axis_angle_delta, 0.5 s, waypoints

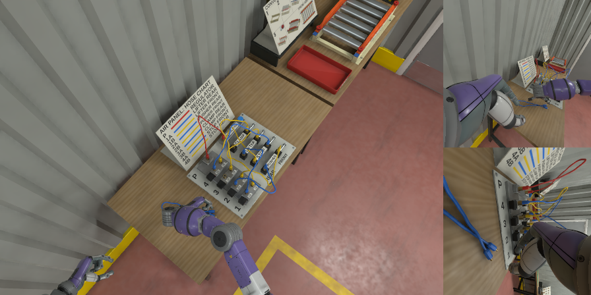R 565 -219 910, -54 -48 -69, 66 -75 0, 14, tips 15 26 124, 15 67 126, 6 44 74, -10 40 66. L 500 202 1193, -23 -64 -73, -94 34 0, 13, tips 15 -27 125, 15 -67 126, 7 -44 74, -10 -40 66. Base. Camera 207 -118 2370, 38 -20 -90, -50 -87 -2

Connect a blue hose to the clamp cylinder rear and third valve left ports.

right position: 0.0 0.0 -3.2; rotation: -0.02 -0.03 1.00 1.9; thumb: 0.0 0.0 0.0; index: 0.0 0.0 0.0; middle: 0.0 0.0 0.0; ring: 0.0 0.0 0.0
left position: 0.0 0.0 0.0; gripper: 1.4; thumb: 0.0 0.0 0.0; index: 0.0 0.0 0.0; middle: 0.0 0.0 0.0; ring: 0.0 0.0 0.0
base: 0.0 0.0 0.0
